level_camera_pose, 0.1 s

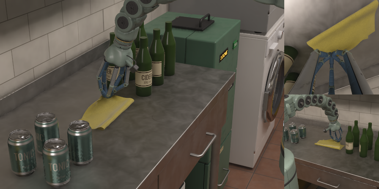R -121 670 1488, -28 95 14, -91 -31 27, 1, tips 0 -5 193, 5 -2 193, 4 5 193, -6 8 191, -6 -2 193. Camera 711, 0 41 91, 100 0 0
R470668622472595514409469527001t500500500i500500500m500500500r500500500l500500500

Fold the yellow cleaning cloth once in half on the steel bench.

R473667623475596513413471541053t500533482i458514473m473463473r524467478l543514473
